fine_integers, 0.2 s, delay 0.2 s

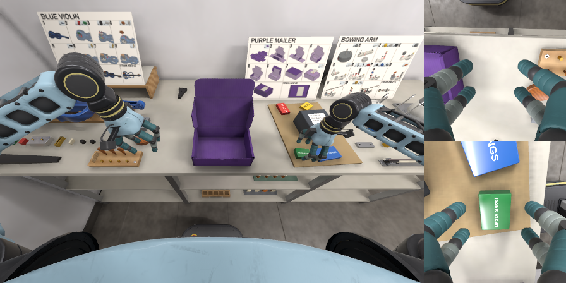R 427 -381 52, -1 0 -100, -99 10 1, 66, tips 18 -41 131, 19 41 131, -19 41 131, -19 -41 131. L 370 208 176, 0 -13 -99, 0 99 -13, 50, tips 19 33 131, 19 -33 131, -19 -33 131, -19 33 131. Base. Head 0 55. Camera 125 -1 541, 57 0 -82, 0 -100 0
42717,-38135,5203,21019,-23277,-67,6602,1837,-4090,13068,1857,4132,13087,-1857,4127,13078,-1857,-4115,13074,36973,20836,17603,22,-31341,2098,5018,1885,3326,13129,1857,-3312,13085,-1857,-3332,13082,-1857,3267,13106,0,0,0,14,9591

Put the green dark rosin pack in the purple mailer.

42683,-38181,2449,21030,-23310,-12,6640,1838,-4108,13069,1857,4161,13088,-1857,4156,13079,-1857,-4147,13074,36956,20838,17600,22,-31341,2103,5027,1881,3323,13133,1857,-3378,13163,-1857,-3280,13116,-1857,3302,13110,-1,-3,-2,19,9587
